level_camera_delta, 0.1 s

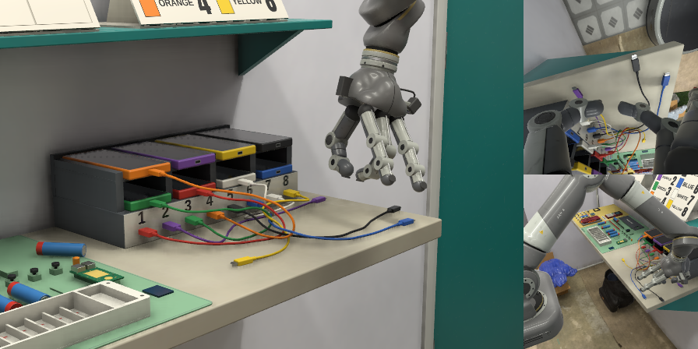R 146 298 1322, -22 96 -18, 49 -5 -87, 22, tips 0 -23 157, 30 125 157, 0 22 160, -30 125 157. Camera 352, 0 22 98, 100 1 0

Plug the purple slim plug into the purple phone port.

R483508530496521505500t500500500i500500500m500500500r500500500
